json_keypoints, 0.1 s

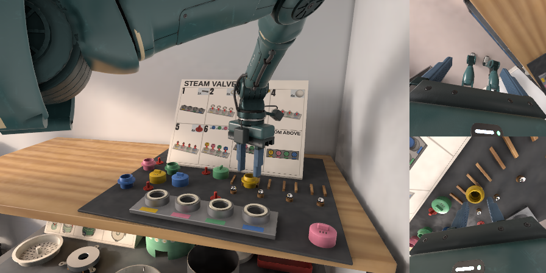R 339 -597 881, 0 0 -100, -91 -42 0, 42. L 398 124 1057, 0 0 -100, 0 -100 0, 110. Base. Camera -245 -308 1141, 93 -27 -26, -28 -96 -1
{"right": {"points": [338.5, -596.5, 1000.7, 367.0, -583.8, 880.8, 311.1, -609.4, 880.6]}, "left": {"points": [397.7, 123.7, 1176.8, 397.8, 58.7, 1056.8, 397.7, 188.7, 1056.7]}, "base": [0.0, 0.0, 0.000]}

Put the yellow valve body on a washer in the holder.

{"right": {"points": [337.6, -595.9, 1000.7, 364.5, -589.1, 880.8, 311.8, -603.1, 880.6]}, "base": [-0.1, 0.0, 0.000]}
